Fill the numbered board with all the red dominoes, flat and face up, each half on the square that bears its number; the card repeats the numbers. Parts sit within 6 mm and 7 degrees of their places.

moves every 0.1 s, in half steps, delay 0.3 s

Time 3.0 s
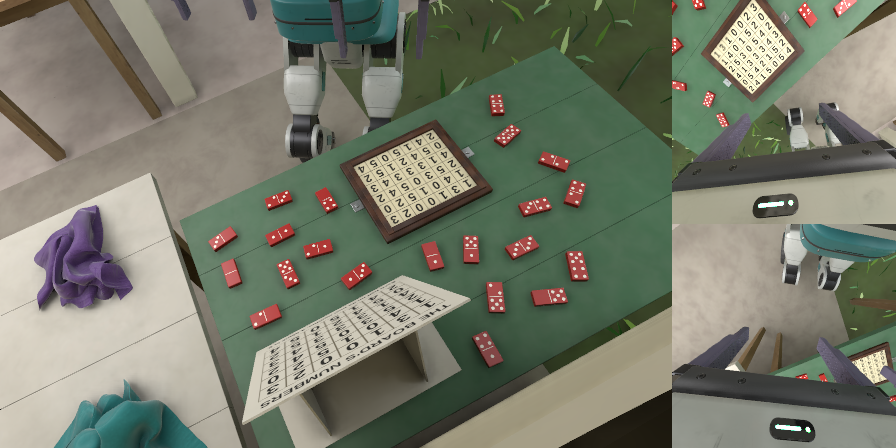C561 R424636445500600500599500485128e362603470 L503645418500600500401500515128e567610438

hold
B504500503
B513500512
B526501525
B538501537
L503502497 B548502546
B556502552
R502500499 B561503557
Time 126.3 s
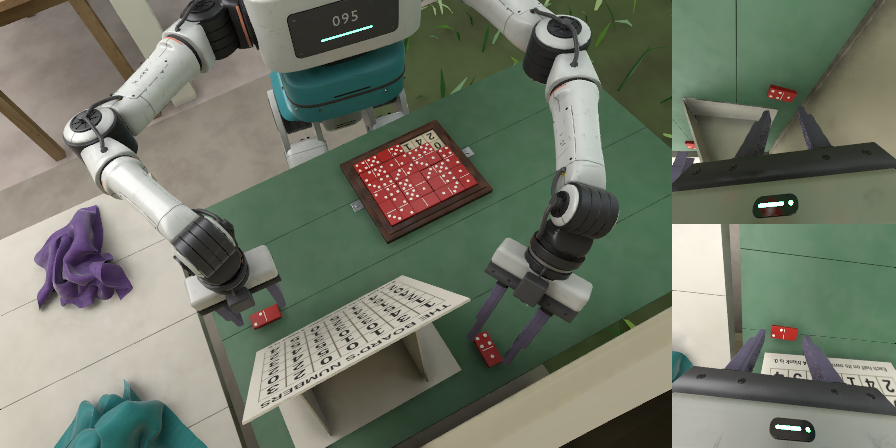C561 R443685310500600500592500540069e390626363 L539683291465582455578500438050e571631395

L500520500500500500460
L500524500500500500467
L500524500
L500522500
L500516500
L500512500
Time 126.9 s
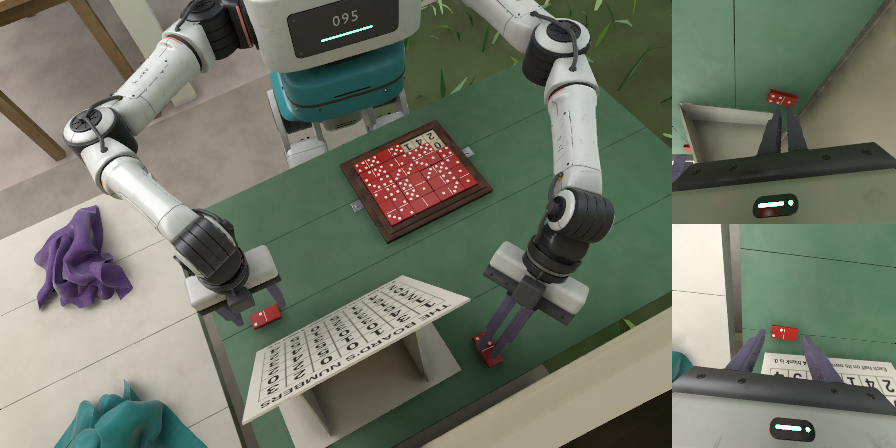C561 R443685310500600500592500540069e390626363 L539687291465582455578500438010e572633395

hold
L500504500
hold
hold
L500504508
L499504520
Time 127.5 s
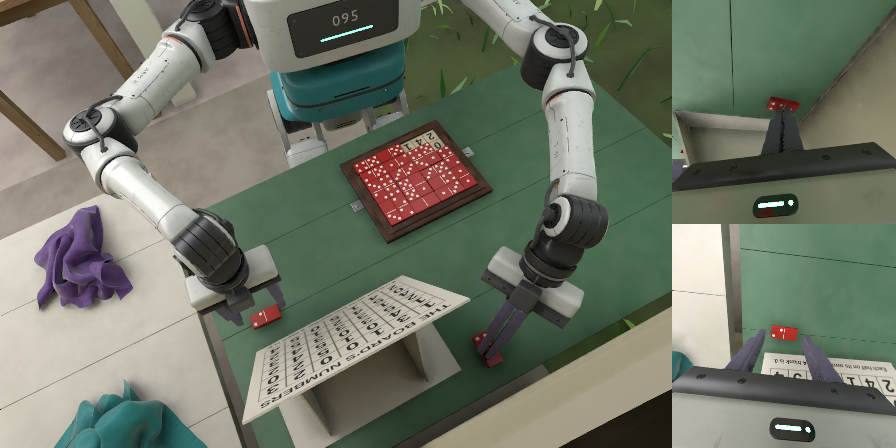C561 R443685310500600500592500540069e390626363 L539691290465582455578500438003e572634395

L499504537
L497504551
L496504563
L496504571
L495504575e556486547
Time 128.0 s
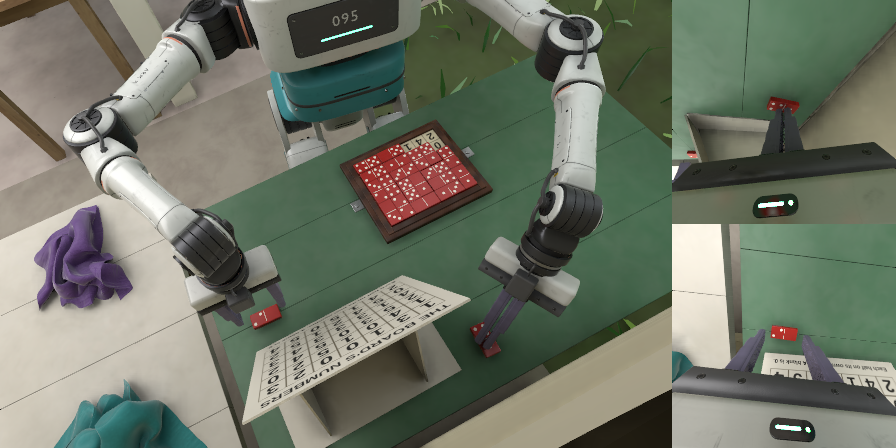C561 R443685310500600500592500540069e390626363 L538691296465582455579499438003e578634399

L496504573e548486545
L496504567e539488541
L496504559e530490534
L495504544
L499504529
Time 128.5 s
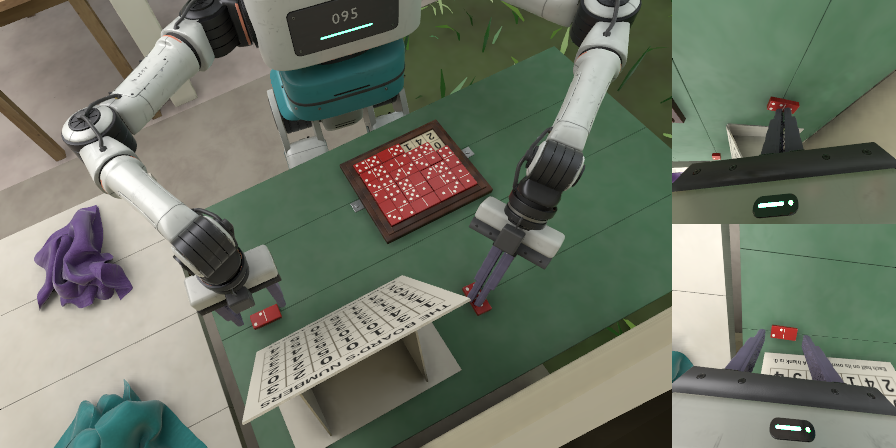C561 R443685310500600500592500540069e390625363 L537691314465582454579499438003e594631411

L499498514
L500490506
L500478502502504499500
L500472500505508495540
L500472500514516487540
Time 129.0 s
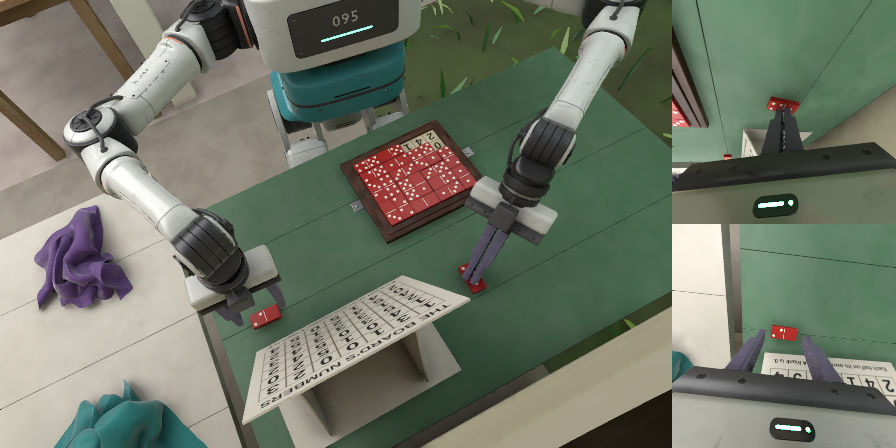C561 R443685310500600500592500540069e390626363 L537691323465582455578500438003e599629417

L503476503524524479540
L503486503530534470540
L503498505532542463538
L502504507529542458500
L502506507523538458500
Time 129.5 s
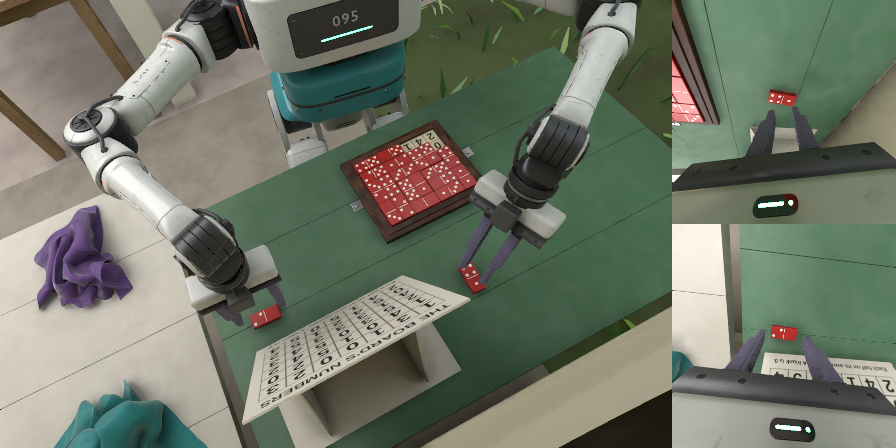C561 R443685310500600500592500540069e390626363 L537684323469591471568500427042e594624412

L503506503517530467500
L504504501510518478500
L504504501505508489500
L502502500
hold
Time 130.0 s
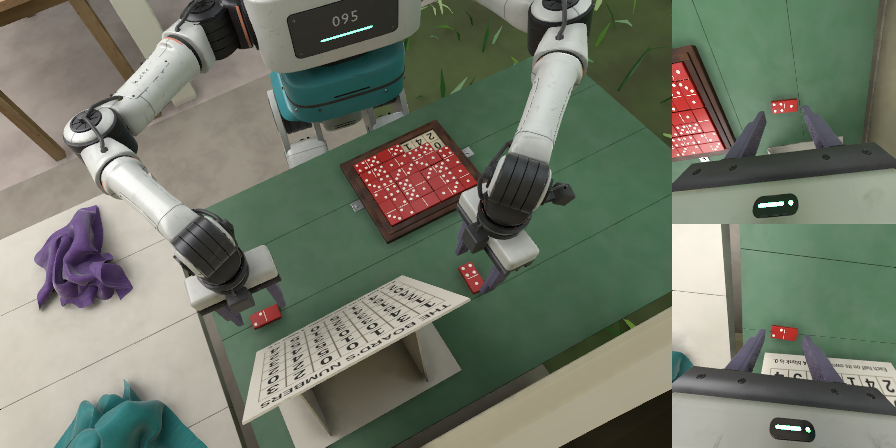C561 R443685310500600500592500540069e390626363 L538685325497600499540500408069e569619396

hold
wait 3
L500508500
L500514498
L500520498
L500524498
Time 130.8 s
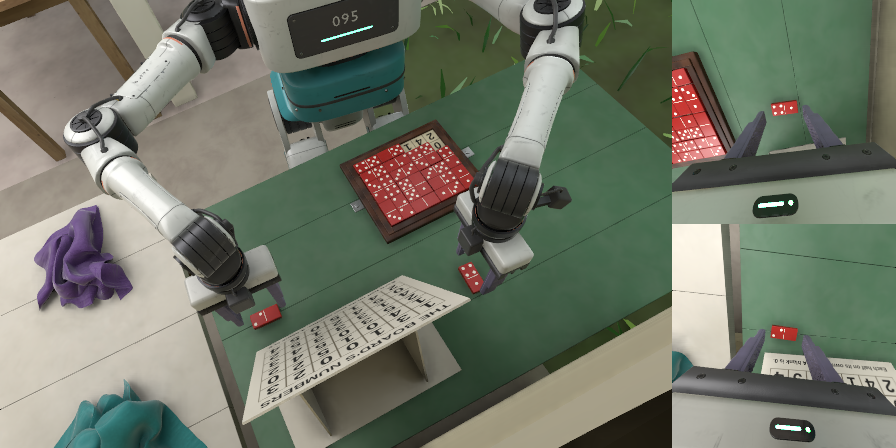C561 R443685310500600500592500540069e390626363 L538685325500600500538500407069e566619394

L500524500
L500522500
L500518500
L500512498
hold
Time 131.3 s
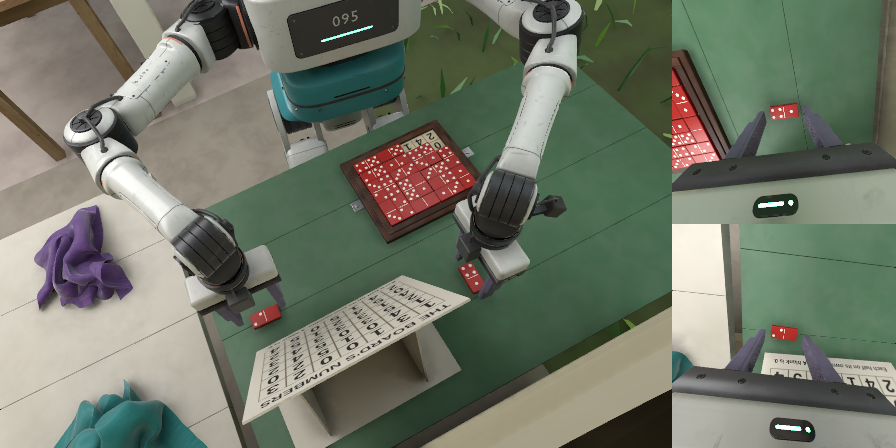C561 R443685310500600500592500540069e390626363 L538691325500600500538500407069e566622394

L500502500500502500460
L500502500500502500460
L500500500500500500460
L500500500498500500460
L498496500500500500490
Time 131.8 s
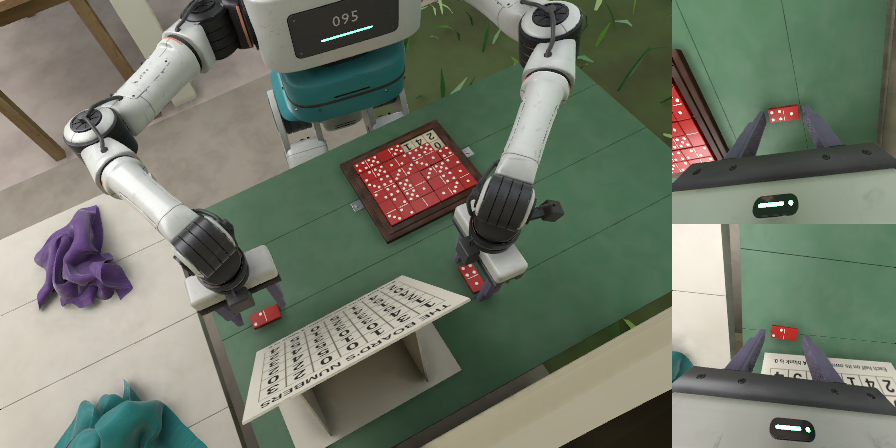C561 R443685310500600500592500540069e390626363 L538694324500600500537500407068e566623394

L500486500500500500490
L498472501500500500490
L498456508500504500500
L495444519500510500500
L487442550500528500500
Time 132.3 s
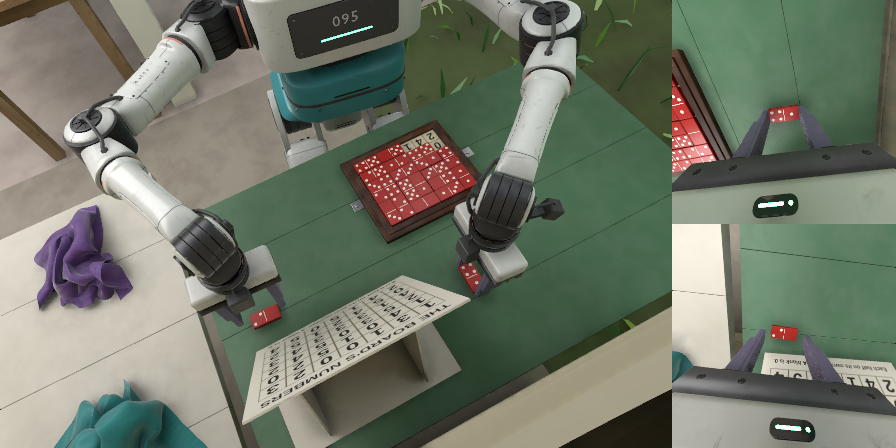C561 R443685310500600500592500540069e390626363 L538692324500600500537500407054e566622394

L479448583502546500500
L473466609502560500500e566466548
L466484626502570500500
L463496637504574501500
L464502642504576499500
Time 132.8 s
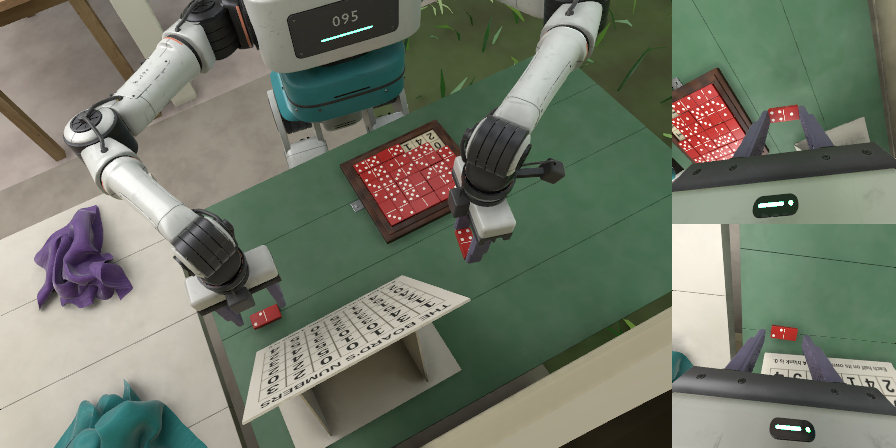C561 R443685310500600500592500540069e390626363 L535678338500600499512499401054e575614400

L464512642504578499500
L462520641504578501500e528500528
L464524635504576501500
L466524628504570501500
L473522598504554501500
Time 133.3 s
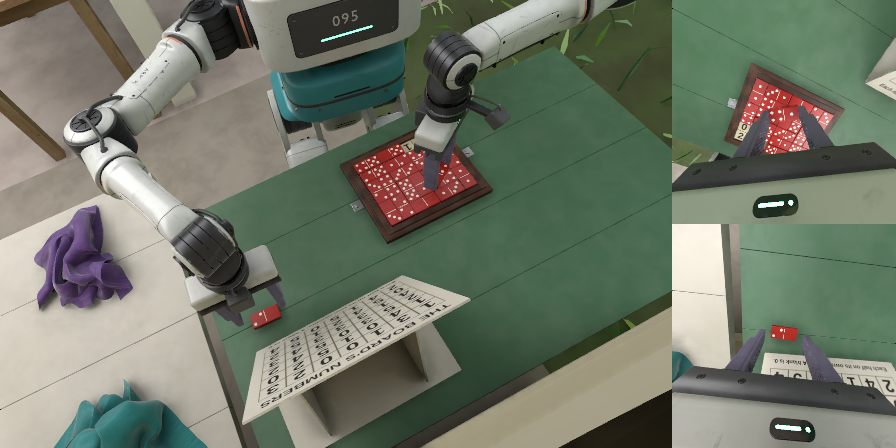C561 R443685310500600500592500540069e390626363 L525678375500600498444499417054e590611412

L483518566504536501500
L489512534504520501500
L495506513
hold
L500502500
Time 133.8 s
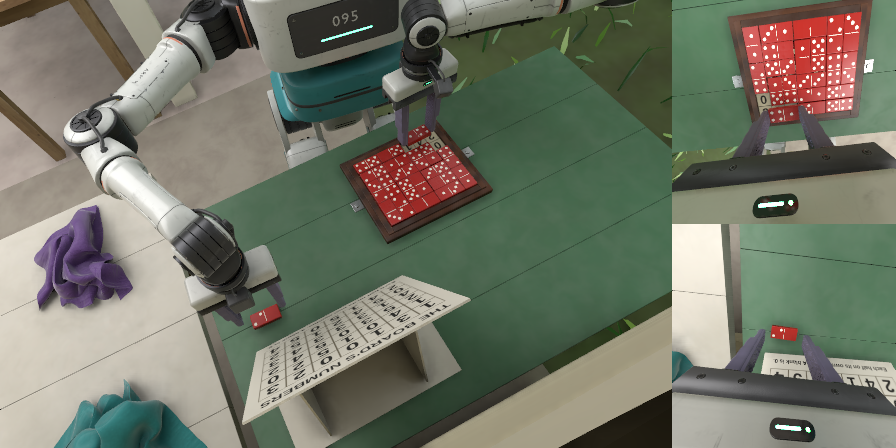C561 R443685310500600500592500540069e390626363 L519683401500600500411500455054e593613414

hold
hold
hold
R500506500 L500508500
R500514498 L500516500
R500522498 L500518500
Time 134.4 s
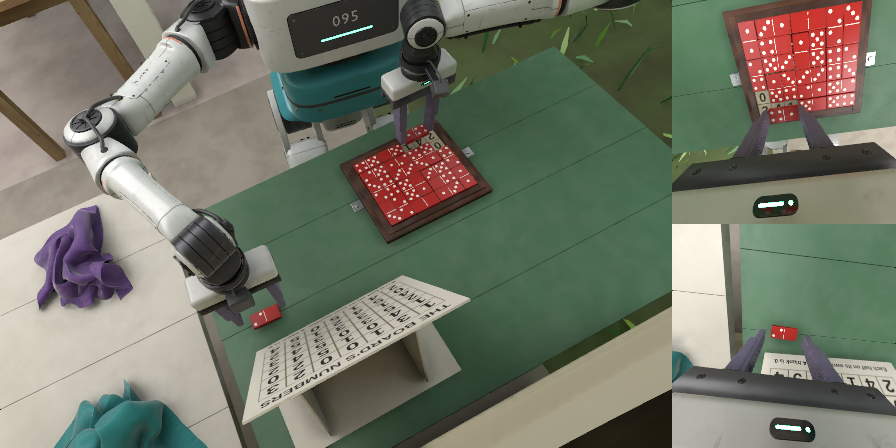C561 R443685310500600500592500540069e390626363 L518684402500600500410500456054e593613414

R500524500 L500518498
R500524500 L500514498
R500522500 L499508498
R500516500500502500500 L497504495
R500510500 L499504496
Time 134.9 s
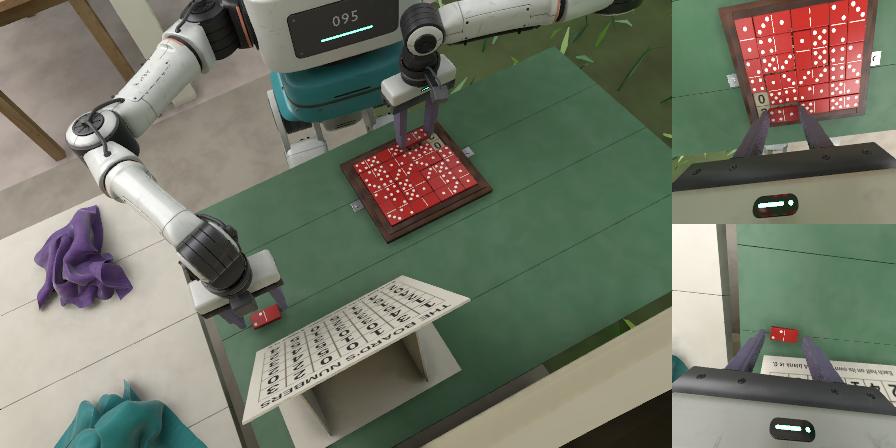C561 R443689310500600500592500540069e390627363 L518688402500600500410500456054e593615413

R500506500
R500504500500500500460 L500502498500500500514
R500502500500500500460 L498502500500500500507
R502500500500500500460 L500500500
hold
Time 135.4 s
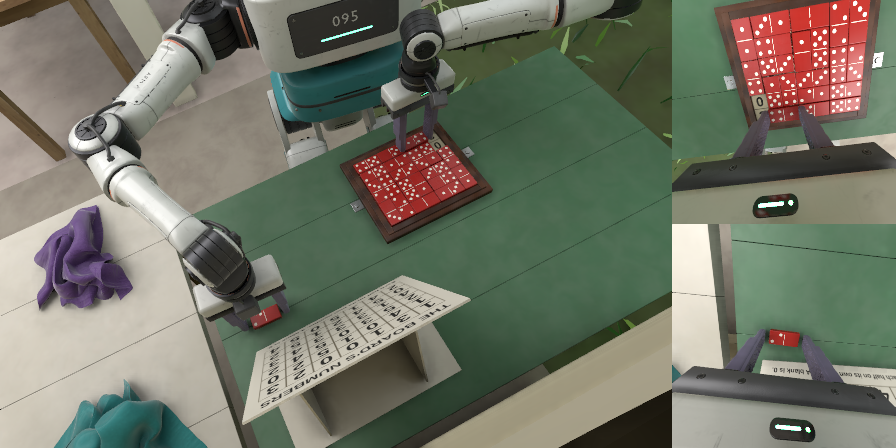C561 R443693310500600500592500539069e390629363 L518689401500600500410500456054e592616412

R500500500500500500460
R500500498500500498490
R500498500500500498490 L500498500
R500486500500500500490 L500486500
R500472500 L500468500
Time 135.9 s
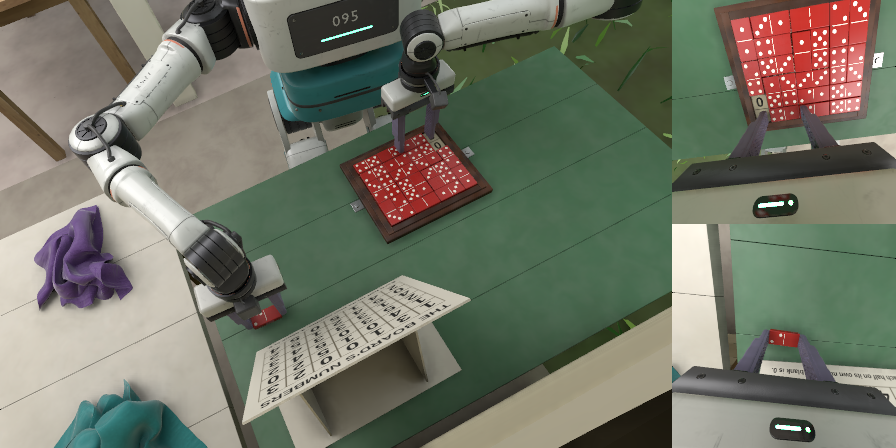C561 R443694310500600500592500539054e390629363 L518689401500600500410500456061e592616412

R505454505500502500500 L504446499500502500500e500466515
R511442513500506500500 L516428496500502500540
R532442535500516500500 L542420490500504500540
R554448557500526500500 L570420485500508498540
R569466577500534502500 L596434479500510498540
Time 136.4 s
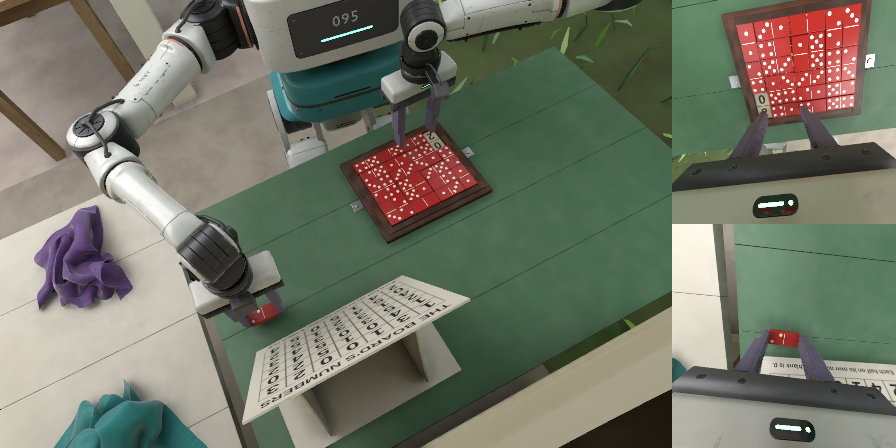C561 R443688310500600500592500538054e390627363 L519683401500600500410500457061e593612414

R580484590502540500500 L611452476500512500537
R586494594502544499500e532484489 L618482474500512500500e549528576
R588498594502544499500e540482489 L620506475500512498500e540532570
R585502596502544499500e549484487 L615518475501512496500e532536560
R587502596502544499500 L607522477500510498500e524532551
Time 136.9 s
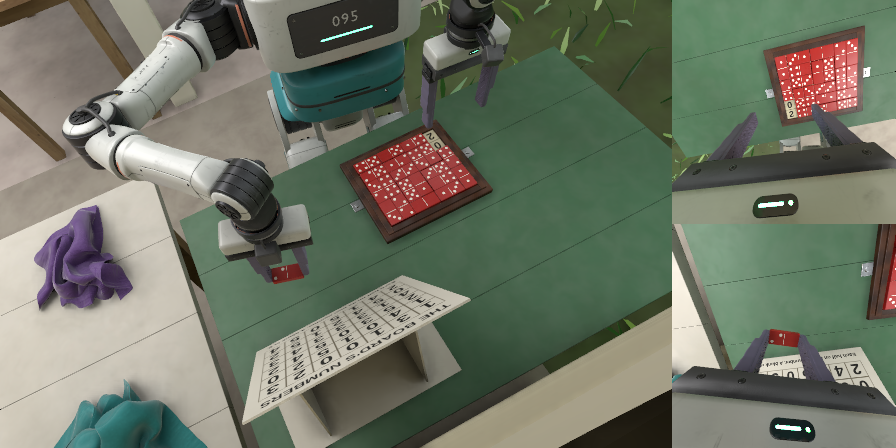C561 R459677327499600499599501513054e393622362 L539663396499600500407499464101e604611431

R588500594502544499500 L581520483499508498500
R588500594502546499500 L554516489
R585500596500546498500 L527510492501502496500
R586500594500544498500 L509504496500502498500
R588502594500544498500
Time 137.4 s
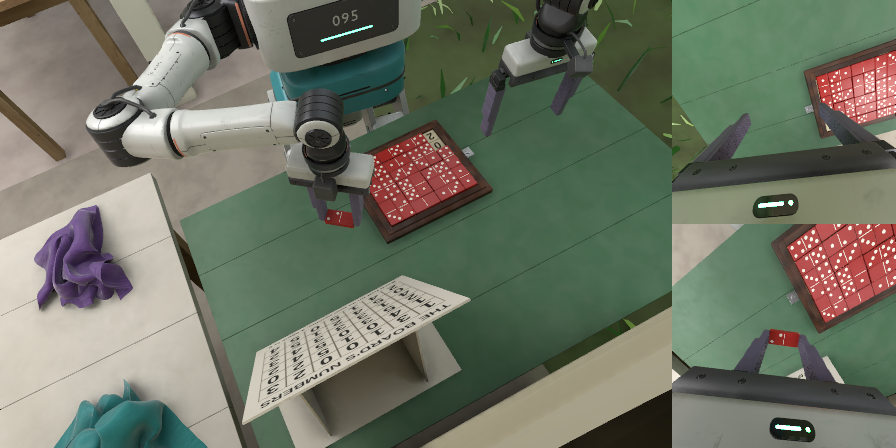C561 R483677352499600499596500472054e408617358 L567666390499600500404499473128e613620446

R588504594502544499500 L500502500
R586510594500544498500e601480523
R586518594500544498500e601484532
R582524591500542498500
R576524581500540498500
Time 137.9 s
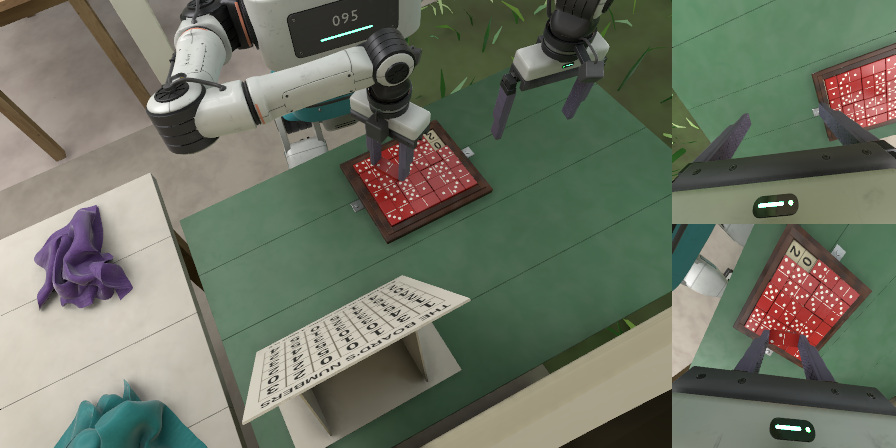C561 R506677378499600500576500435054e434612359 L570668389500600500403500475128e613621447

R557520562500530498500
R537516540500520498500
R520508517
R507504504
hold
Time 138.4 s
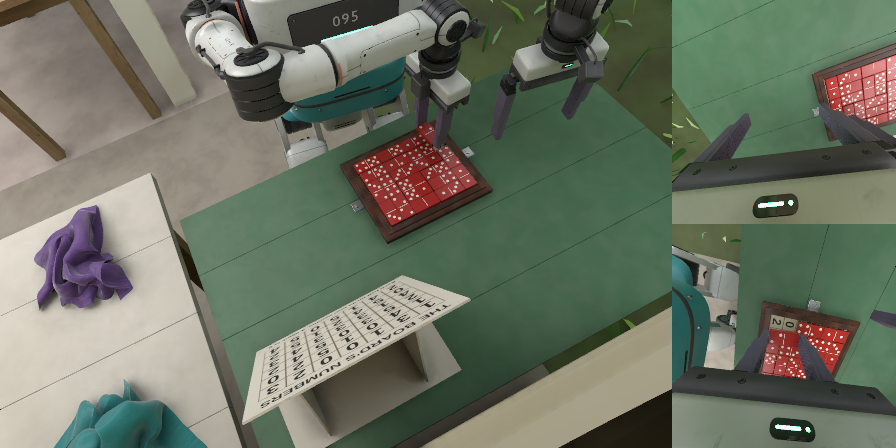C561 R527683401499600500548500412054e460610369 L570668389500600500403500475128e613621447

hold
hold
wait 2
R500508500
R500516500
R500520500
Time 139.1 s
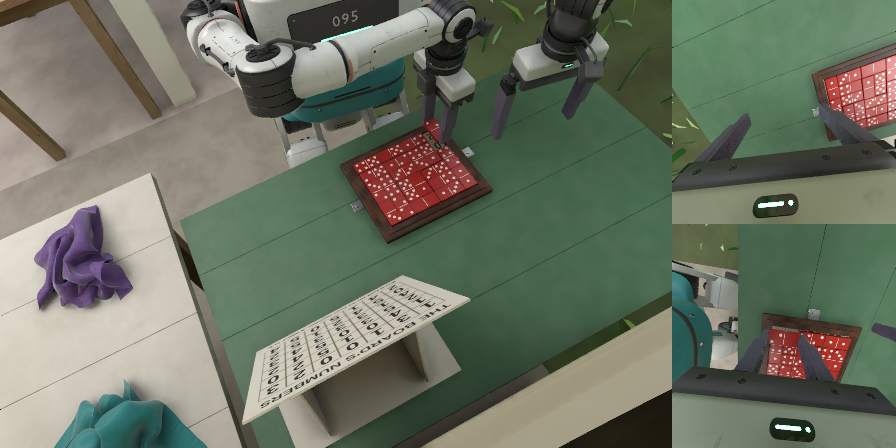C561 R529684403500600500544500410054e462610370 L570668389500600500403500475128e613621447

R500518500
R498514500
R499508498
R499504496
R499504496
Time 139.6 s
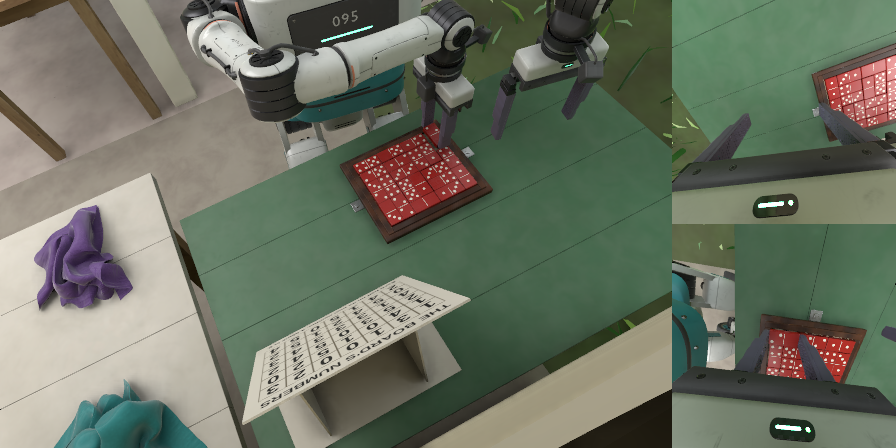C561 R529688403500600500544500410054e463612370 L570668389500600500403500475128e613621447

hold
R499502498500502500515
R499502498500502500507
hold
hold
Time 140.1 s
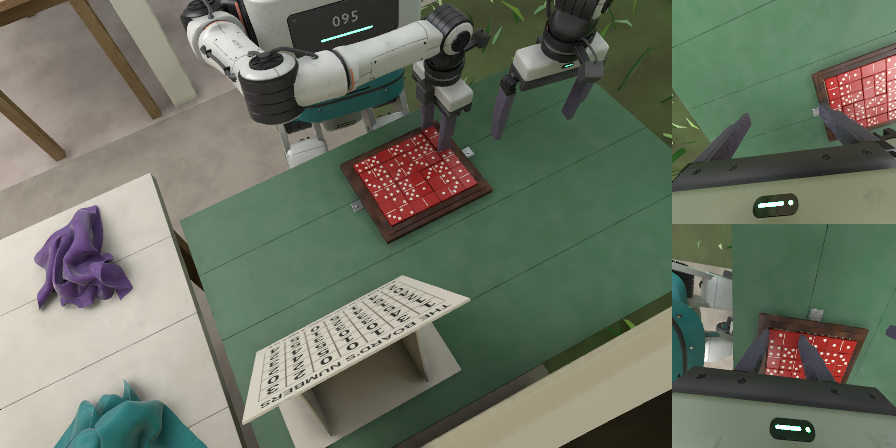C561 R529689403500600500544500410054e462613369 L570668389500600500403500475128e613621447

hold
hold
R500496500
R500484500
R500468500
R494448499500496500500
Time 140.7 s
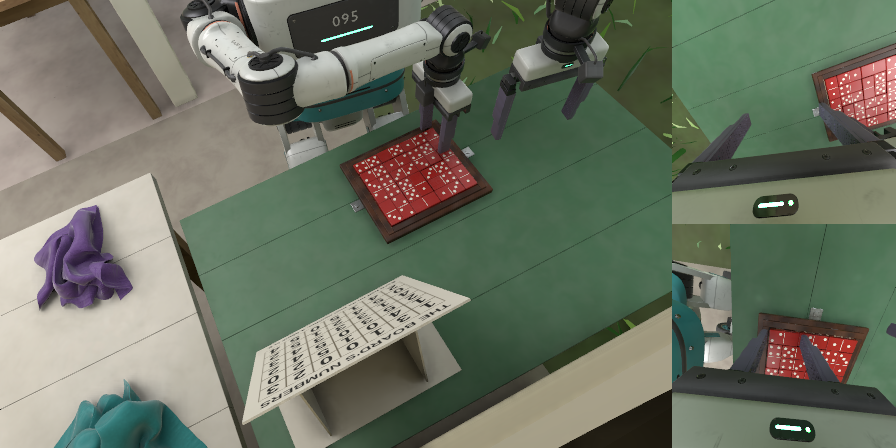C561 R529690402500600500543500410061e462613369 L570668389500600500403500475128e613621447

R481430493500492500540
R451420483500482500540
R420418472500470500540
R392430461500460500540
R373448454500452502540
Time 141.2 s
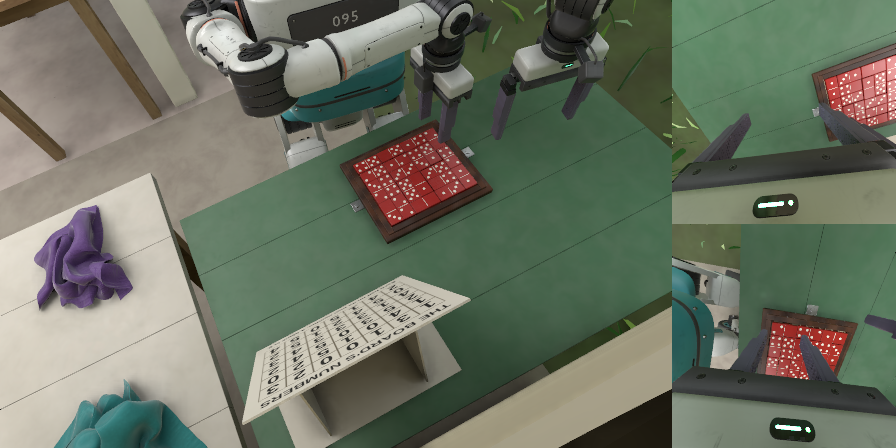C561 R527679402500600500546500411061e459608369 L570668389500600500403500475128e613621447

R364480451501450502539
R364506451501450504500e362532475
R368518452499452504500
R379522457499456504500
R409522469501466502500
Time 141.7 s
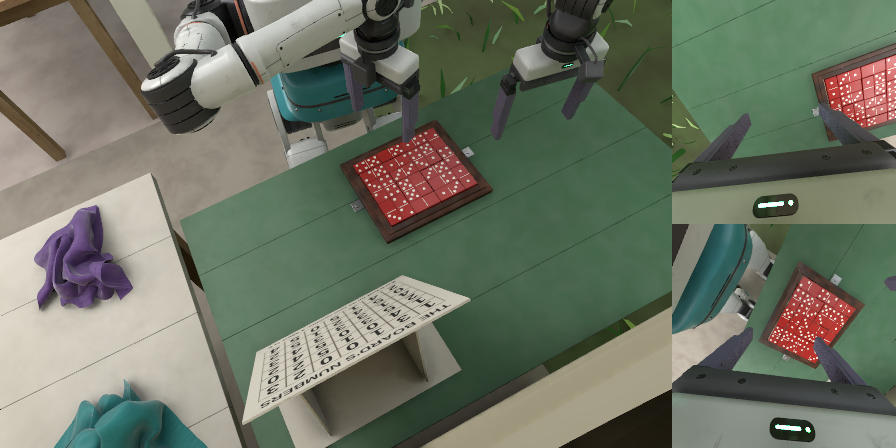C561 R498663391502600500576499434124e429606360 L570668389500600500403500475128e613621447

R439516480501478502500
R469510490499488504500
hold
R499502498
hold
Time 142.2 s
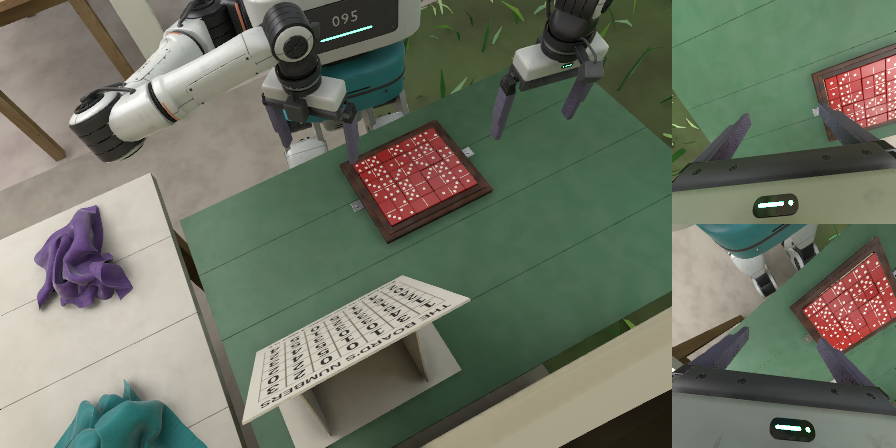C561 R470667382501600500594499465127e399616361 L570668389500600500403500475128e613621447

hold
hold
hold
hold
hold
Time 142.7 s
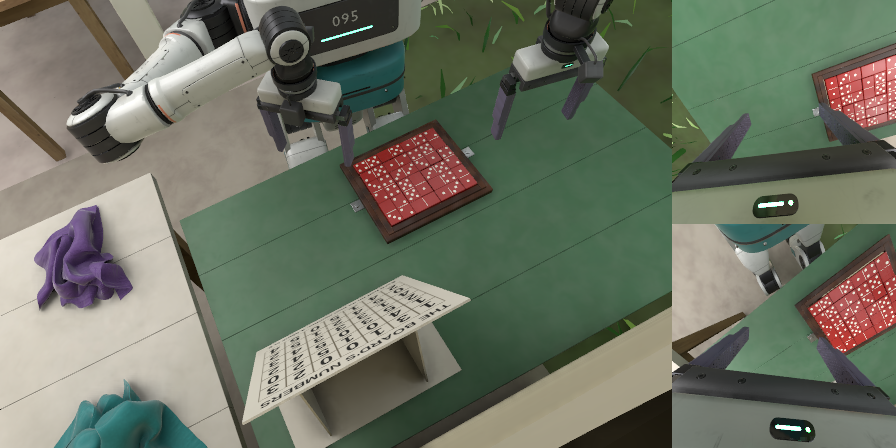C561 R469668381500600500594500467127e398617361 L570668389500600500403500475128e613621447

hold
hold
hold
hold
hold
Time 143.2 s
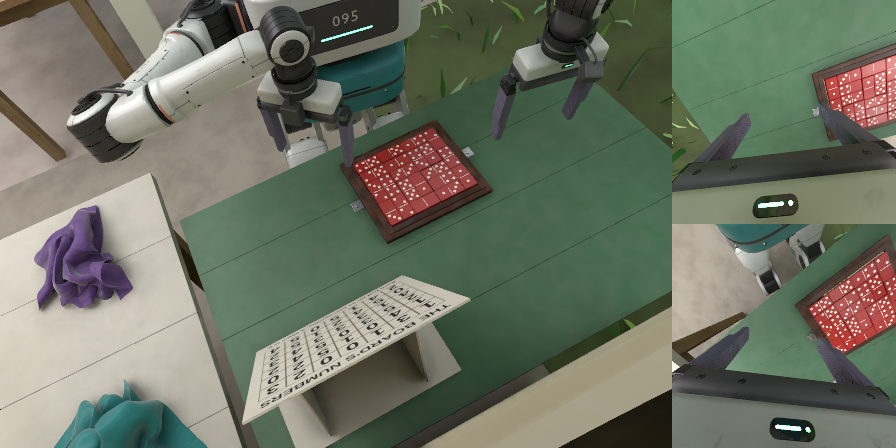C561 R469668381500600500594500467127e398617361 L570668389500600500403500475128e613621447

done
